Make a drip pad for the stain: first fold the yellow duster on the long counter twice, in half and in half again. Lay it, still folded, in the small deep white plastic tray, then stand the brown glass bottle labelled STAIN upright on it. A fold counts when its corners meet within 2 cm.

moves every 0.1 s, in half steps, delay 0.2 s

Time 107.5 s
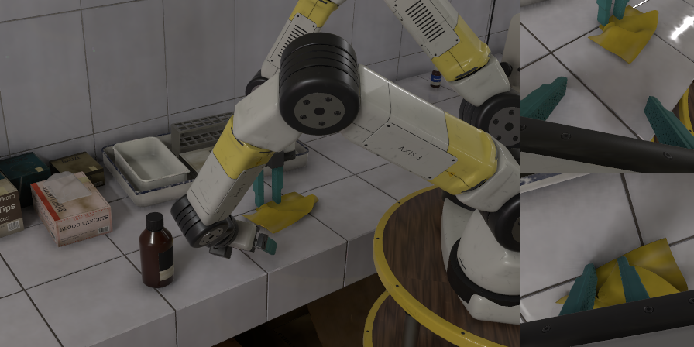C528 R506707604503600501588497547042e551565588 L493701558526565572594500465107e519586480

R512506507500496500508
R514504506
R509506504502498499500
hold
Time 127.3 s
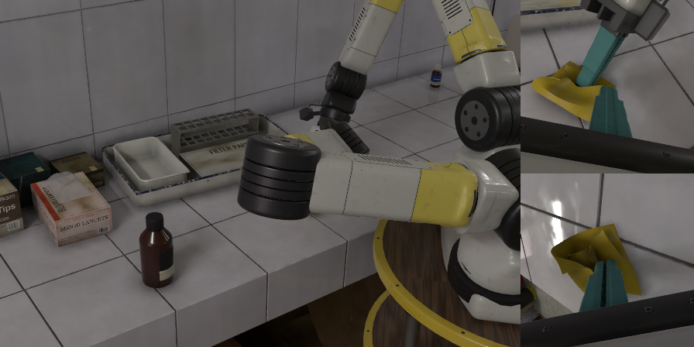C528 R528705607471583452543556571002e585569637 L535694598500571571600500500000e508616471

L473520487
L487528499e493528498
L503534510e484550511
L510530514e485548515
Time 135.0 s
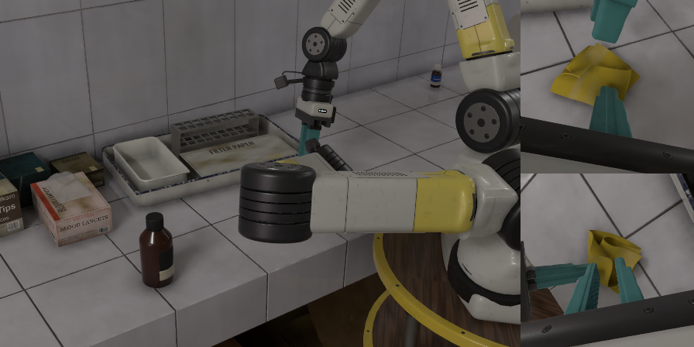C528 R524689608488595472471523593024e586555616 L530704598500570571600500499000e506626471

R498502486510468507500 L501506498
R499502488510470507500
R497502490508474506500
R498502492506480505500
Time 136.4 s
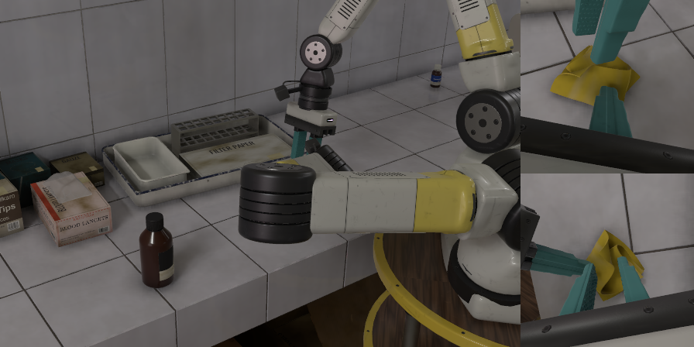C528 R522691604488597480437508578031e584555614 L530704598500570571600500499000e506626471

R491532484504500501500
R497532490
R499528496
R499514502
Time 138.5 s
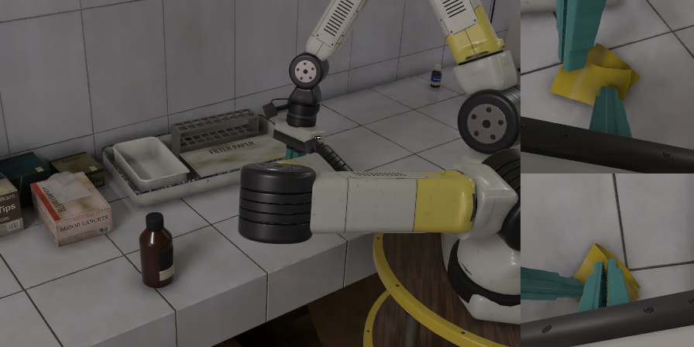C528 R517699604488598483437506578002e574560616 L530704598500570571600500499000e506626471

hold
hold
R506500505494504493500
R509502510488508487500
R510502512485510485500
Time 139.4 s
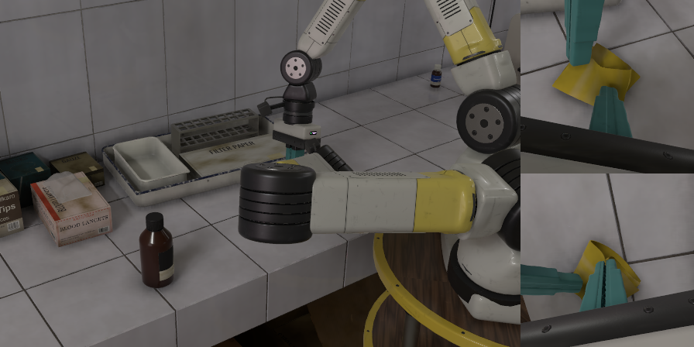C528 R519700607499596471446524581002e573564623 L530704598500570571600500499000e506626471

R512504511487508483500
R511504509487508483500
R511506509487508483500
R511506509486508481500
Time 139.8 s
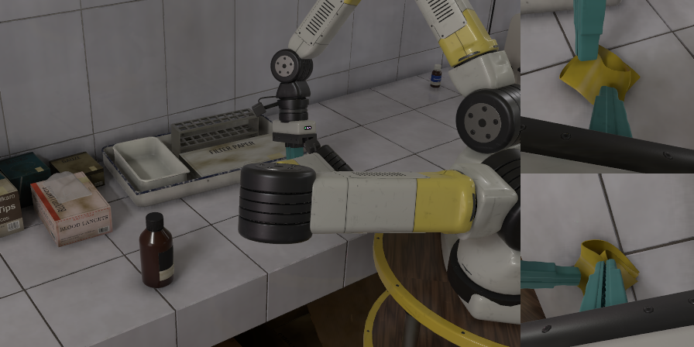C528 R521701609508592462455537581002e570570628 L530704598500570571600500499000e506626471

R510506507486508481500
R510506507487508485500
R510504507490506486500
R507502504493504491500
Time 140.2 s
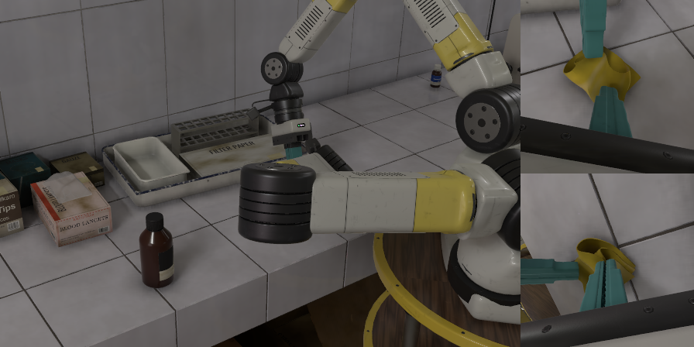C528 R523703611517586452466551579002e566577633 L530704598500570571600500499000e506626471

R502500501
hold
hold
R500500506501498498500
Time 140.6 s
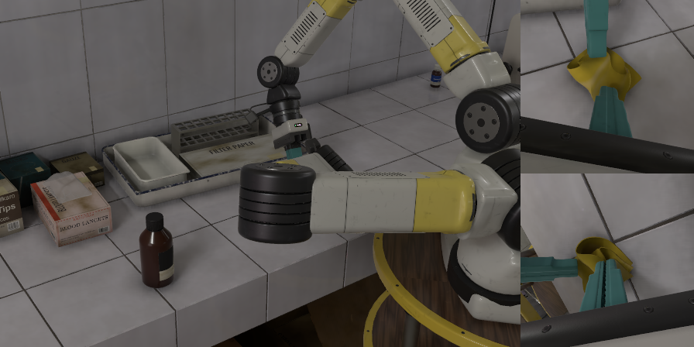C528 R524703612520583447470556577002e565579635 L530704598500570571600500499000e506626471

R497500511500498494500
R496500514498498494500
R498500513497498497500
R498500509 L499506498498498499500
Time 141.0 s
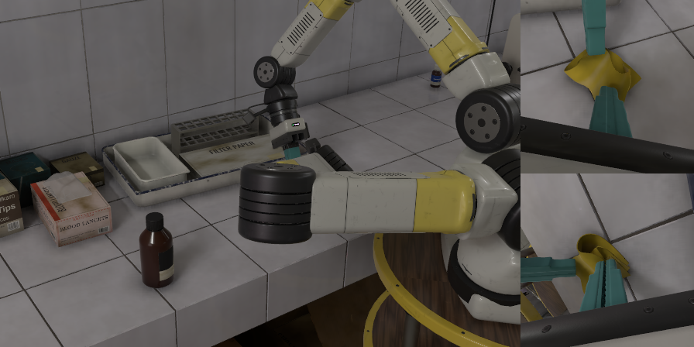C528 R523704614524581447471558576002e563581635 L530704598500570571600500499000e506626471

hold
hold
hold
R500494506503500503512
R498492509506500505500
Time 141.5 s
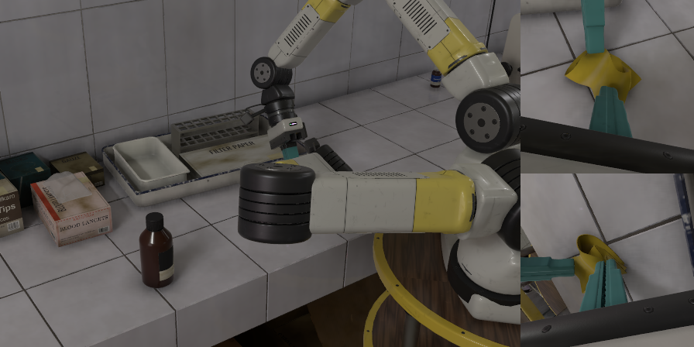C528 R523704615524581446472559576002e563582636 L530704598500570571600500500000e506626471

R499492511
R499492511507500502500
R498494513517500508500
R496500509526498511500 L503504495
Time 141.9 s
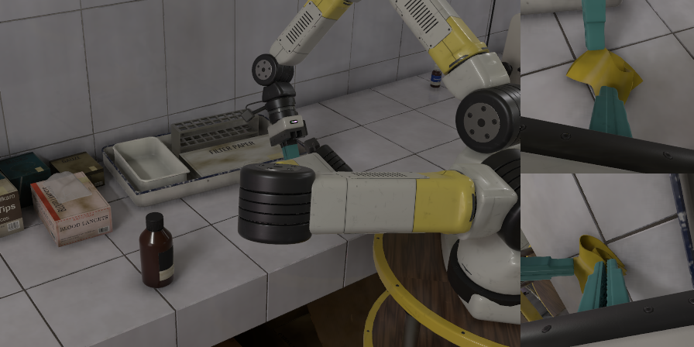C528 R522703617522583449471556578014e564580635 L530704598500570571600500500000e506626471

R498504507531498514500
R498508507533500513500
R498508507535500515500 L501506498
R497506505535500515500
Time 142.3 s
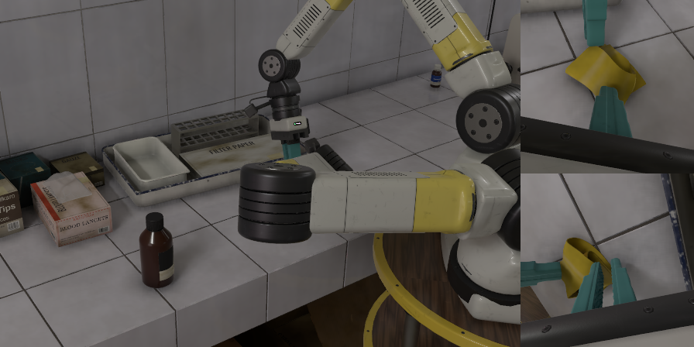C528 R521704619514594468466535587014e566571627 L530704598500570571600500500000e506626471

R501504504535500515500
R499502504533500513500
R499500502522500510500
R499496502512500507500
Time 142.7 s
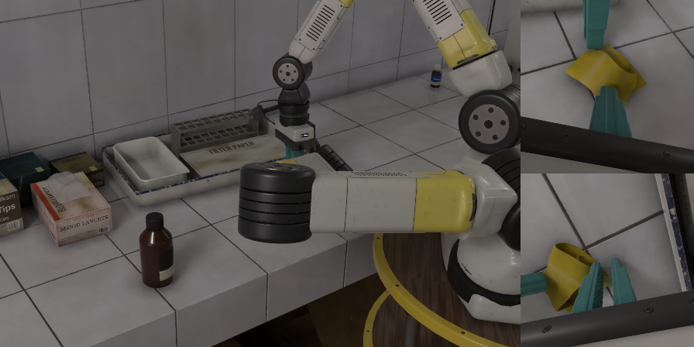C528 R521705620503600493464507593014e566563615 L530704598500570571600500500000e506626471

R502486501
R505476494
R508468485494500502500
R513462473489500505500
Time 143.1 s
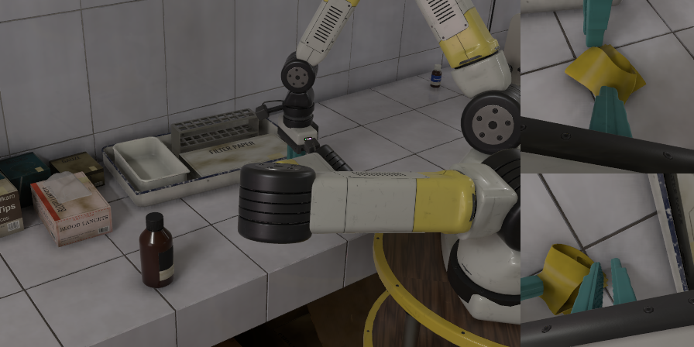C528 R521703620500600499464501593014e568560610 L530704598500570571600500500000e506626471

R517458466487500506500
R519460463485500506500
R515466466485500506500
R513472473488500503500
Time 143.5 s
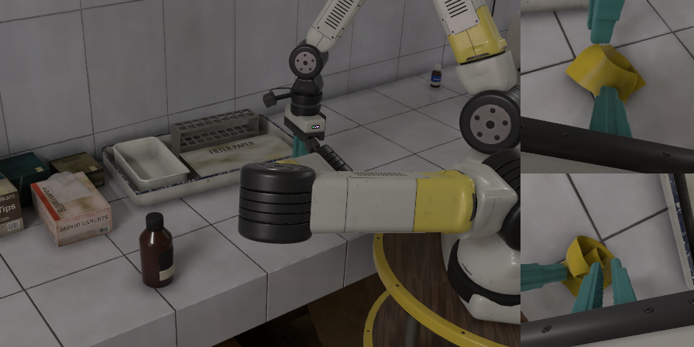C528 R524694613496599490464508593014e578555611 L530704598500570571600500500000e506626471

R508484485494500502500
hold
hold
hold
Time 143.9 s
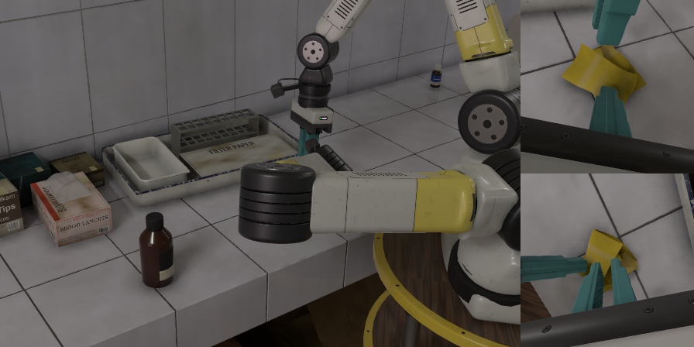C528 R525691610494599485463512592014e583553610 L530704598500570571600500500000e506626471

hold
L501504498
hold
hold
L501506498
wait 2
R506502505498514499500
R507504509498528499497 L501504498
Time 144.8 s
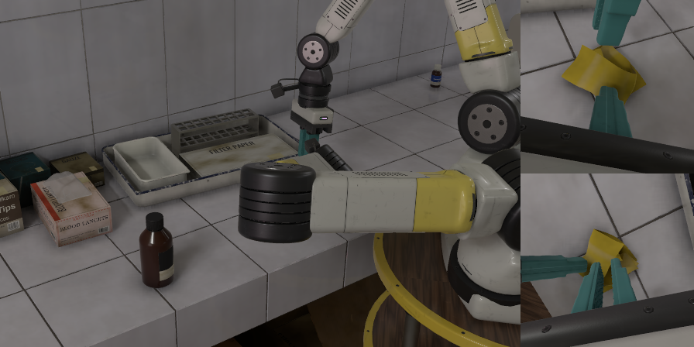C528 R525691610494599485463512592014e583554610 L530704598500570571600500500000e506626471

R507506509499532496500
R504506507499534496500
R505506509499534496500
R507506509499534496500
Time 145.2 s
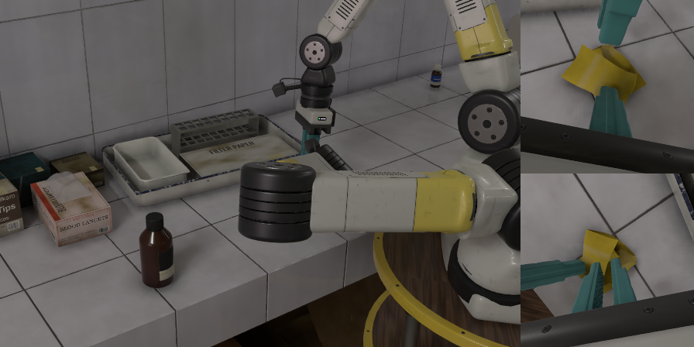C528 R526692611493599484483514597014e582554611 L530704598500570571600500500000e506626471

R507506509499534496500
R505506509499534496497
R505506509499534496500
R507506509497534497500
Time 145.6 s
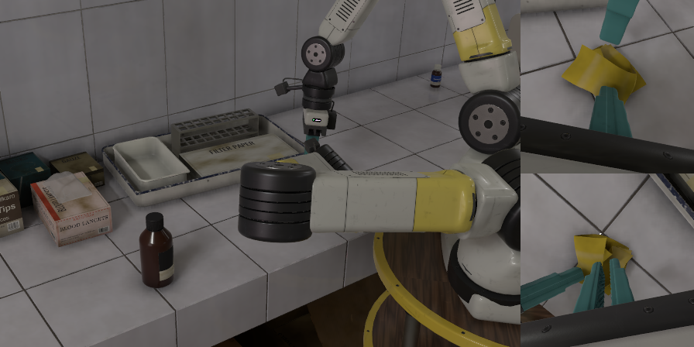C528 R527694614492599485513515598005e581554610 L530704598500570571600500500000e506626471

R507506509498534499500
R507506509499534498495
R506506507499534496500
R504506505499536496500
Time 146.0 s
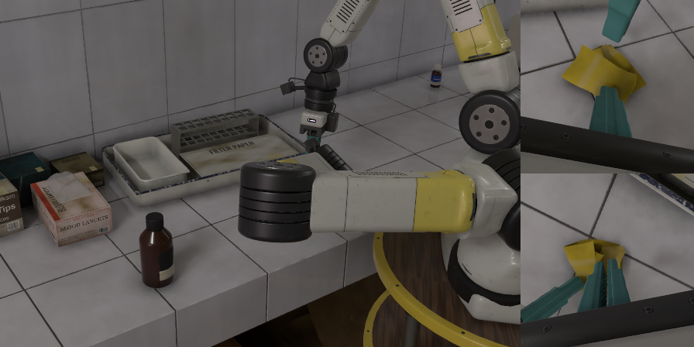C528 R528695616490599486535517592000e580554610 L530704598500570571600500500000e506626471

R504506505499534496500 L501506498
R504510505499530496500
R504528507499520498500
R504544505 L501504498
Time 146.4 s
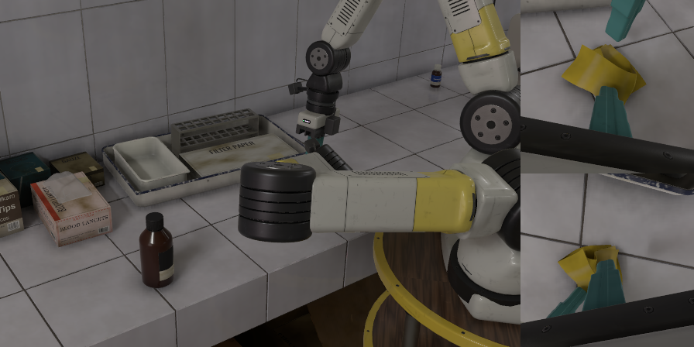C528 R529697617490599488558516580000e578555609 L530704598500570571600500500000e506626471

R499540496
R495524489
R495510491
hold
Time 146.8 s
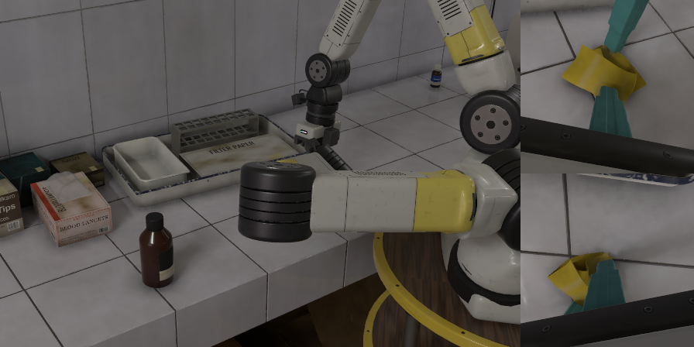C528 R528705617490599488563516576000e572559613 L530704598500570571600500500000e506626471

hold
L501506498
R501500498
R501502498
L501504498
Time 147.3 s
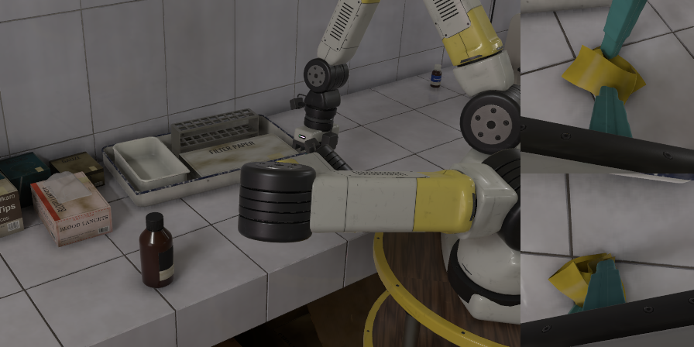C528 R528706617490599488563516576000e571559613 L530704598500570571600500500000e506626471

R502504499
hold
R499502498500500500510 L501506498
R499502496500500500509
R496502495500500500516
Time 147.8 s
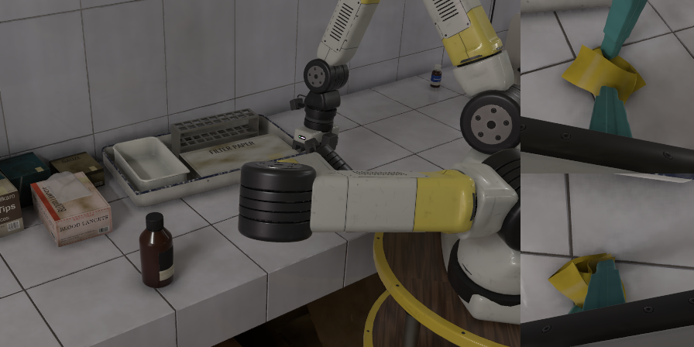C528 R528706617490599488563516576000e571560613 L530704598500570571600500500000e506626471

R495500491
R495500491500500500524
R497502490
R498502492500500500512
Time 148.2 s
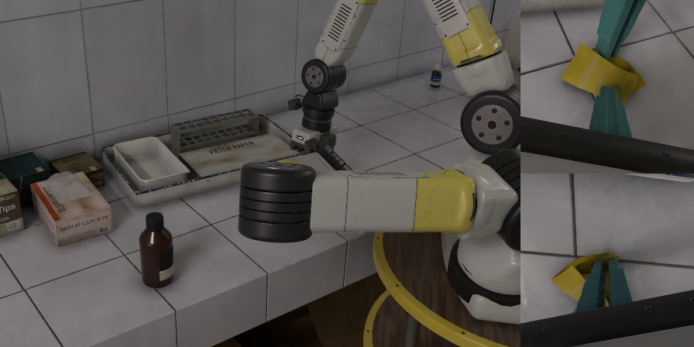C528 R526706615490599488563516576020e570559612 L530704598500570571600500500000e506626471

R498502492
R498502492499500502507
R495500491
R495502491500498500506
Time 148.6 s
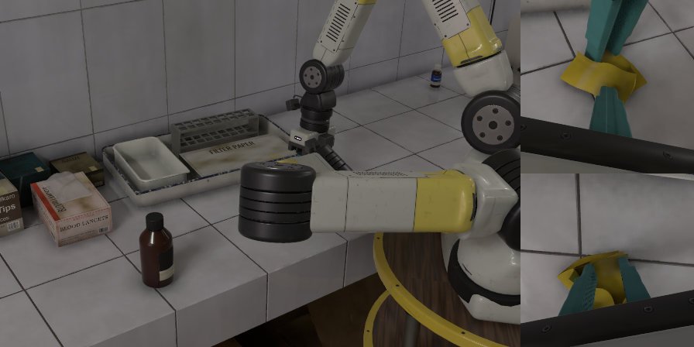C528 R525705614490599488563516576039e570559611 L530704598500570571600500500000e506626471

R495502491
R498502492
hold
L501504498
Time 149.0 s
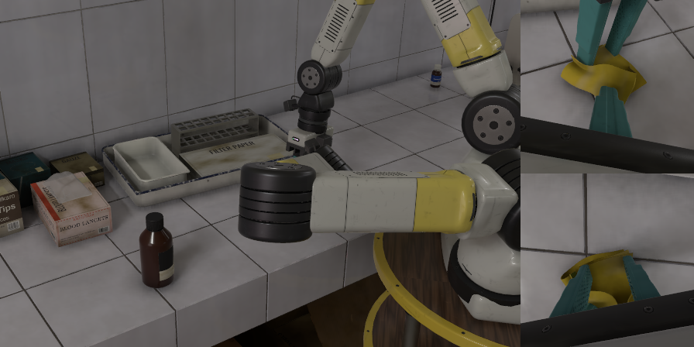C528 R524705613490599488563515576045e569559609 L530704598500570571600500500000e506626471

hold
hold
L501506498
R501504496501502498500
R501506496507502494500
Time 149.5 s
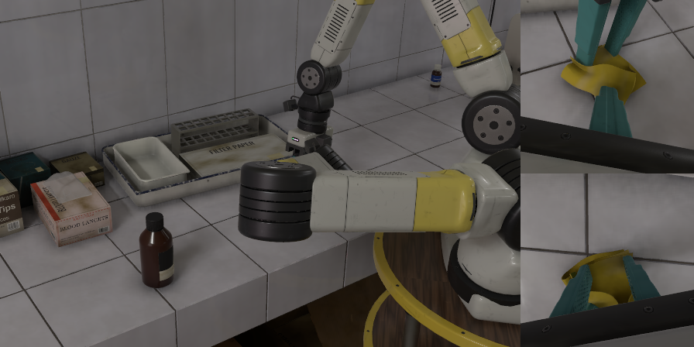C528 R524705613490599488563515576045e569559609 L530704598500570571600500500000e506626471

R501508498509500493500
R501506498509500493500
R501506498509500493500
R501506498509500493500
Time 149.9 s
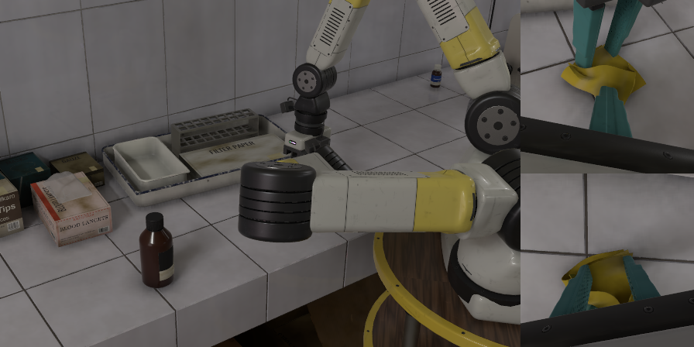C528 R524706612495600494564507577045e565559603 L530704598500570571600500500000e506626471

hold
R501504498502500499500
hold
hold
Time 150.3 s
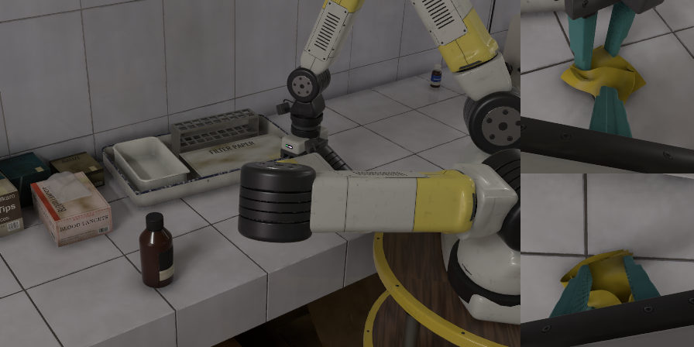C528 R524706612499600499564502577045e562559598 L530704598500570571600500500000e506626471

hold
L502492501
R501506498 L504486505496500501500
L506486513
R501504498 L507490519
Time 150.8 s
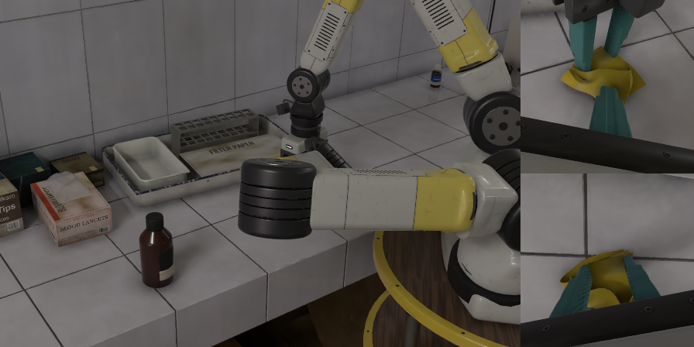C528 R524706612499600499564502577045e561559598 L530703599500571570600500500000e506623473

L509496523
L511500524e493514525
L514502521e492520521
L518504518
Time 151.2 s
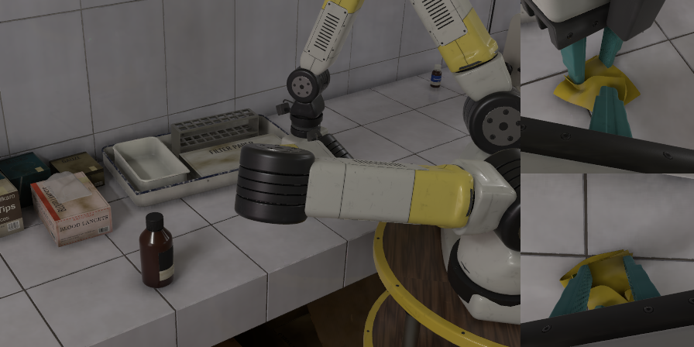C528 R524706612499600499564502577045e561559598 L532702603500571570600500500000e504623478

L521506515
L524506512
L524508510
L521506507
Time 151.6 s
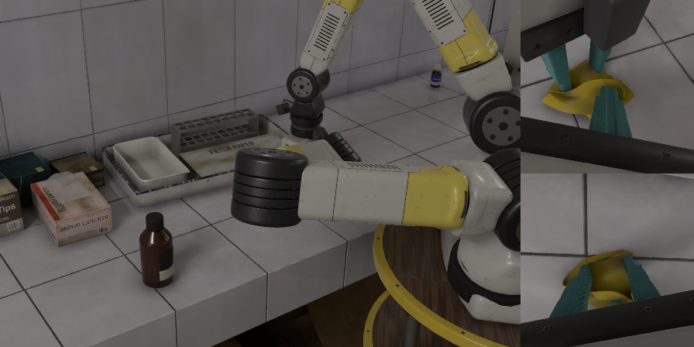C528 R524706612499600499564502577045e561559598 L536704607500571570600500500000e503627483

L515504502
hold
hold
hold
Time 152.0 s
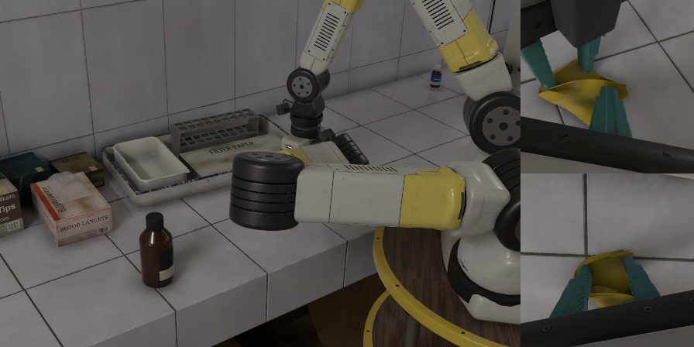C528 R524706612499600499564502577045e561559598 L538704608500571570600500500000e502629485

R501486502
R499470502500500500494
R495456506500498500500
R493450506498496501500
R495464504497484503500
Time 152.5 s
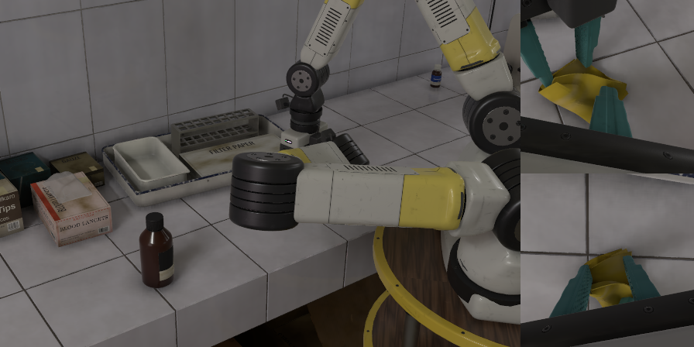C528 R523699613499600498563502577039e566557597 L539704608500571570600500500000e502630485

R498482501495472506500
R500492500493466504500
R499492498493466504500
R499492498493466504500
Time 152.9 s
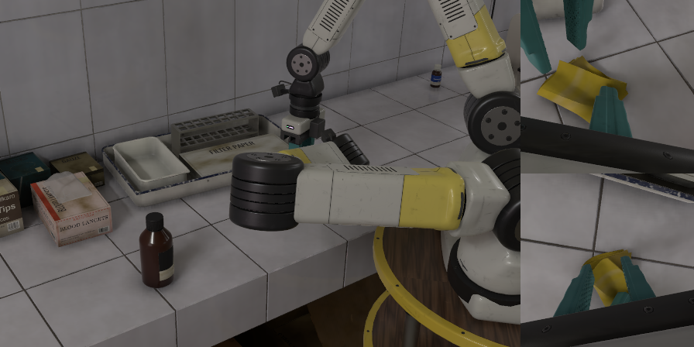C528 R522696614497600495549506587039e571555600 L539704608500571570600500500000e502630485

R499492498493466504497
R499492498491468507500
R499492498491468507500
R499492498493466504500
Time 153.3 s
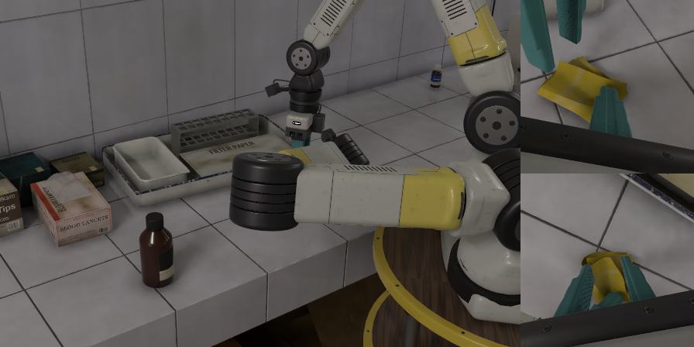C528 R522694613496599488525513596039e574555606 L539704608500571570600500500000e502630485

R499492498493466504500
R499492498493466506500
R499492498493466506500
R499494498493466504500
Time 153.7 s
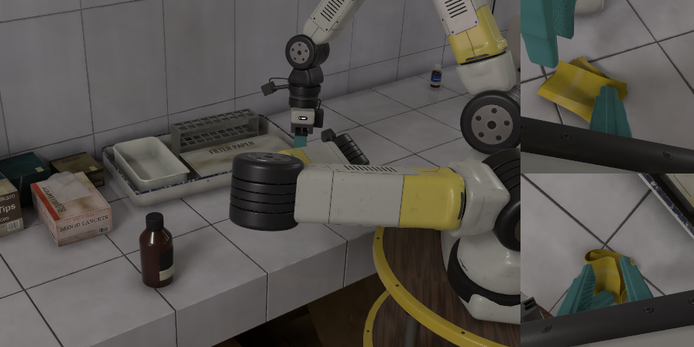C528 R521693613496598482498518598036e576556610 L539704608500571570600500500000e502630485

R501494498493468504497
R501492498493468504500
R501492498493468504496
R501494498495472504500
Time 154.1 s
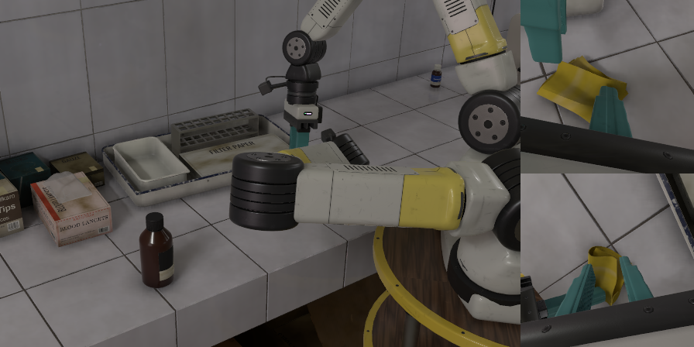C528 R521691613498597476473523593036e577557614 L539704608500571570600500500000e502630485

R500494500497478503500
R501496498497488503500
hold
R502500499500500500500
